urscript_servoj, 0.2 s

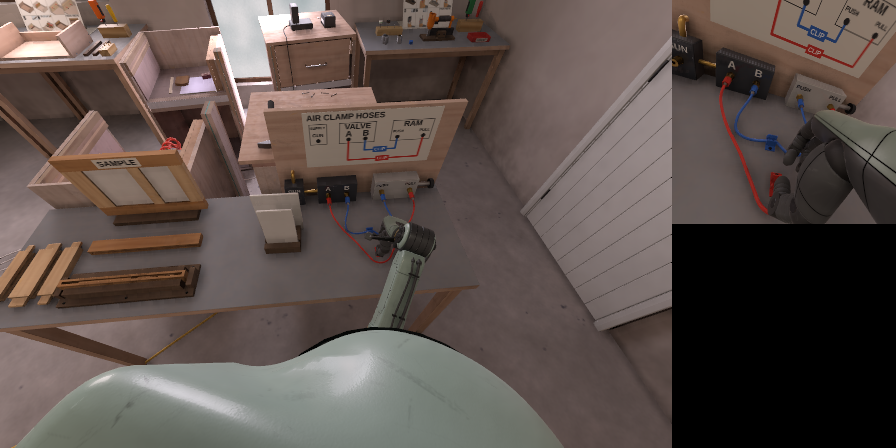R joints -5 7 113 16 -87 -1, 573 133 862, -9 21 -97, 97 26 -3, 8, tips 22 37 129, 23 76 131, 8 52 90, -14 49 80. Torso joints 629. Base. Head 28 53. Camera 95 35 1601, 53 28 -80, 47 -88 0
servoj([-0.0851, 0.1237, 1.9790, 0.2842, -1.5141, -0.0257])
rq_move(236)
set_thumb([0.022, 0.037, 0.129])
set_index([0.023, 0.076, 0.131])
set_middle([0.008, 0.052, 0.090])
set_ring([-0.014, 0.049, 0.080])
set_torso([0.629])
set_base([0.000, 0.000, 0.0000])
set_head([0.4949, 0.9298])

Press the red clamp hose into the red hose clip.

servoj([0.0507, 0.1152, 1.9262, 0.4533, -1.5216, -0.3217])
set_thumb([0.022, 0.036, 0.128])
set_index([0.023, 0.077, 0.131])
set_middle([0.008, 0.052, 0.089])
set_base([0.000, 0.000, 0.0001])
